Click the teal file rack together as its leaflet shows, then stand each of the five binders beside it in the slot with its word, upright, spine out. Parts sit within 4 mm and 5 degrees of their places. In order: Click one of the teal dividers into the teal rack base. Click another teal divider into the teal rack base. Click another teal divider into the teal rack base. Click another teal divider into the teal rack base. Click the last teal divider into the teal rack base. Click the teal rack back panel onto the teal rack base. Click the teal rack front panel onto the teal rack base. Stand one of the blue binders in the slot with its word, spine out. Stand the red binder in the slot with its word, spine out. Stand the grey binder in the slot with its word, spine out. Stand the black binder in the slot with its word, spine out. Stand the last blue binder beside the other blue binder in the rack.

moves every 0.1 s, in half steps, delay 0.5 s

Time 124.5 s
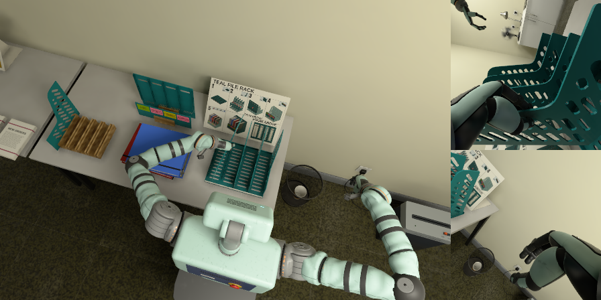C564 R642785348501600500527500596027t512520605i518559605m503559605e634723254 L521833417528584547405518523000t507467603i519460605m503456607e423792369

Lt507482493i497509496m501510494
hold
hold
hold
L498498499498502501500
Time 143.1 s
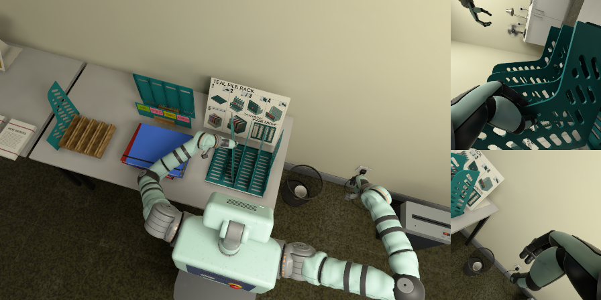C564 R642785348501600500527500596027t512520605i518559605m503559605e634723254 L525832420529584546405520524000t514468604i518457604m504458605e433809364

L498502507493506506500
L499504504
L500502500
L499500498
hold
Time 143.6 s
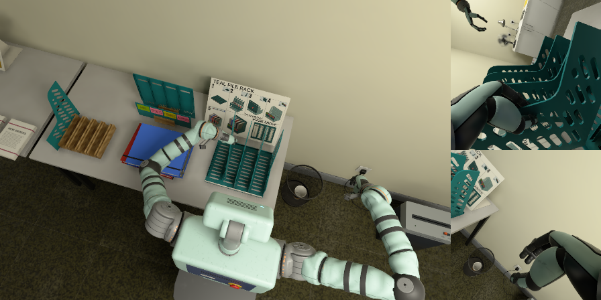C564 R642785348501600500527500596027t512520605i518559605m503559605e634723254 L524830422525590536407512534000t514468604i518457604m504458605e436801371

hold
L498498499500502500500
L496498499501504502500
L496496499502506501500
L495496497502508501500
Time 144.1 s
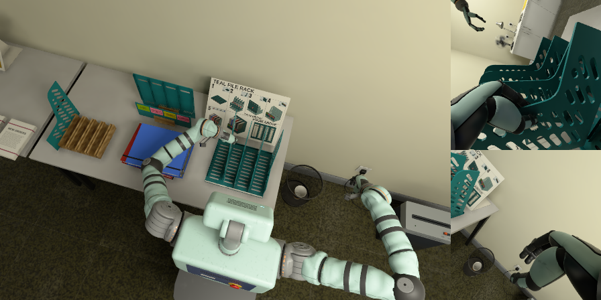C564 R642785348501600500527500596027t512520605i518559605m503559605e634723254 L524832423524591534407512535000t514468604i518457604m504458605e437800371

L495498495502508499500
L497498497502508499500
L498500499502506501500
L498502499
L498506499500502500500
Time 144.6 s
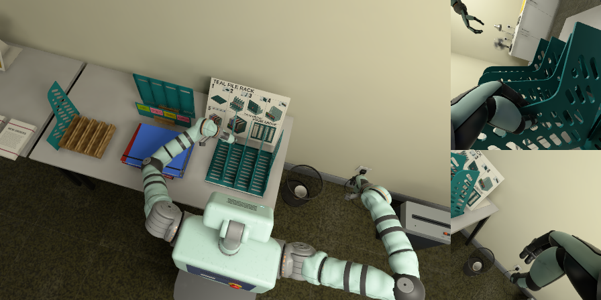C564 R642785348500600500527500596027t512520605i518559605m503559605e634723254 L523832423525591534409510539000t514468604i518457604m504458605e437799372

L498508499
L498506499
L498504499
hold
hold
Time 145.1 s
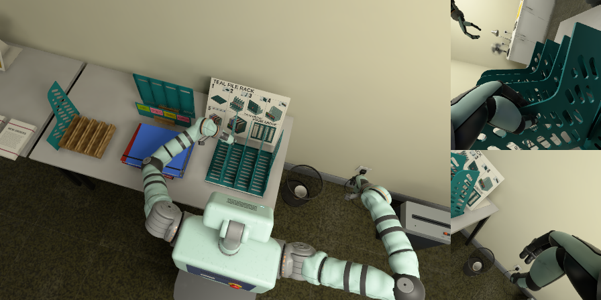C564 R642785348501600500527500596027t512520605i518559605m503559605e634723254 L523833423526591534410510543000t514468604i518457604m504458605e438799372

hold
L499496496502500499500
L498498494506500498500
L498500494508500498500m500508495
L498502492508500498500
L497504490510502497500
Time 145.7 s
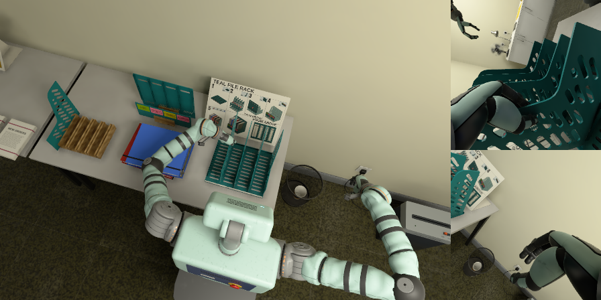C564 R642785348501600500527500596027t512520605i518559605m503559605e634723254 L523835423526591533411510544000t514468604i518457604m504458605e438800372

L496504487510502497500
L494508487508500498500
L495510489508500498500
L495514491506500498500
L496518495504500499500
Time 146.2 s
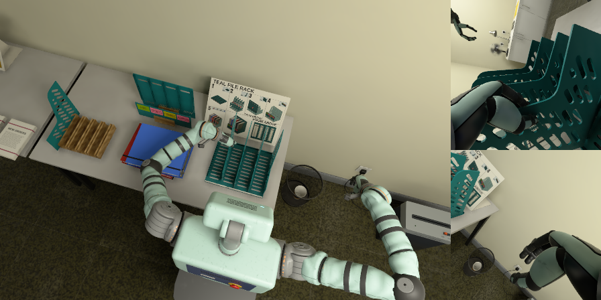C564 R642785348500600500527500596027t512520605i518559605m503559605e634723254 L523836422528587540411508545000t514468604i518457605m503459605e436802370

L496522499
L496524499t502483493m501506497
hold
hold
hold
